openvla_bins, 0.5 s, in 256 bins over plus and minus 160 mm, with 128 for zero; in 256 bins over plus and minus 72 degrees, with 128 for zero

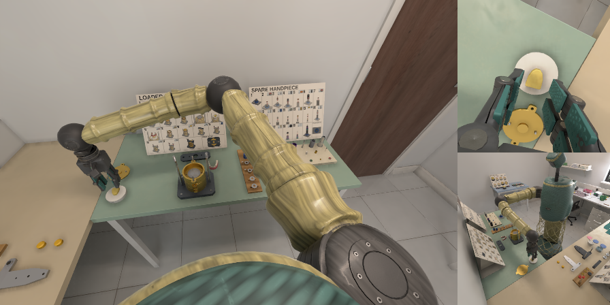R -477 119 725, 0 72 69, -96 19 -19, 39. Base. Head -33 44. Camera 1448, 0 -72 -69

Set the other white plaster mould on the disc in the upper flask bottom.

127 149 150 128 129 129 89 128 128 128 128 128
